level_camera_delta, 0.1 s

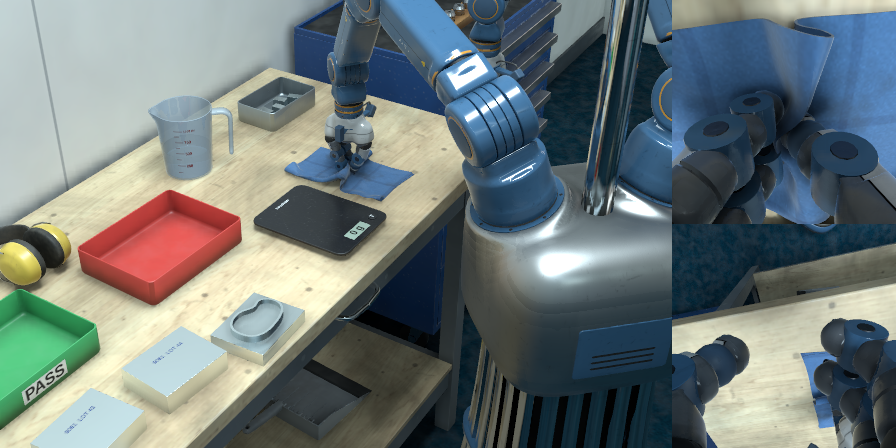R 274 896 1749, 0 100 0, -74 0 -67, 40, tips 0 -32 116, 15 30 117, -15 30 118. L 20 1066 1829, 2 100 -1, 84 -2 -54, 0, tips 0 9 118, 15 -10 120, -16 -9 120. Camera 1093, -1 56 83, 100 1 0

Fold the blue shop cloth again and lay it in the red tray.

R500500500500500500499t500501500i500500500m500500500 L503471498500500500501t500493496i500504498m500502500
